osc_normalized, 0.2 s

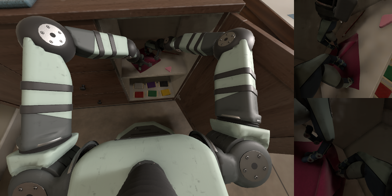R 679 -58 466, 25 24 -94, 68 65 34, 0, tips 12 32 105, 20 39 104, 5 41 107, -8 36 47. L 579 -10 447, 0 0 -100, -97 25 0, 35, tips 13 -16 105, 20 -63 105, 5 -63 105, -8 -34 55. Camera 114 -6 947, 42 -4 -91, -9 -100 0

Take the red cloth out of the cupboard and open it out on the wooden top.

[0.000, 0.000, 0.000, 0.000, 0.000, 0.000, 1.00, 0.000, 0.000, 0.000, 0.000, 0.000, 0.000, 0.000, 0.000, 0.000, 0.000, 0.000, 0.000, 0.009, -0.003, 0.000, 0.000, 0.000, 0.000, 0.44, 0.002, -0.071, -0.012, -0.001, 0.032, -0.003, 0.000, 0.035, -0.007, 0.000, -0.001, -0.007]
